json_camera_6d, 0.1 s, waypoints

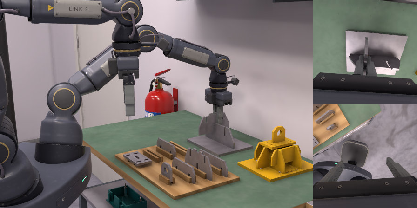R -66 1 1064, 2 97 25, 10 25 -96, 110. L 236 65 1681, 2 97 25, 50 21 -84, 6. Base. Camera 575, -2 -97 -25
{"right": {"position": [-0.066, 0.001, 1.064], "rotation": [0.995, -0.045, 0.092, 0.101, 0.248, -0.963], "gripper": 0.110}, "left": {"position": [0.236, 0.065, 1.681], "rotation": [0.865, -0.144, 0.481, 0.501, 0.207, -0.840], "gripper": 0.006}, "base": [0.000, 0.000, 0.000]}

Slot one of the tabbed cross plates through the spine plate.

{"right": {"position": [-0.067, 0.001, 1.063], "rotation": [0.995, -0.044, 0.088, 0.096, 0.249, -0.964], "gripper": 0.110}, "left": {"position": [0.236, 0.072, 1.683], "rotation": [0.869, -0.139, 0.474, 0.494, 0.208, -0.844], "gripper": 0.000}, "base": [0.000, 0.000, 0.000]}
